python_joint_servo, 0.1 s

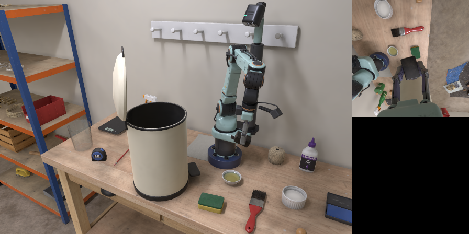R joints -36 16 -3 84 24 86 88, 308 174 348, -7 -9 -99, 98 20 -8, 34. Camera 1059 380 806, -76 -47 -45, -51 86 -4
arm.servo_j([-0.632, 0.272, -0.046, 1.462, 0.411, 1.507, 1.544])
arm.gripper.move(0.034)

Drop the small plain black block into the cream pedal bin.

arm.servo_j([-0.792, 0.245, -0.429, 1.439, 0.410, 1.557, 1.383])
arm.gripper.move(0.015)
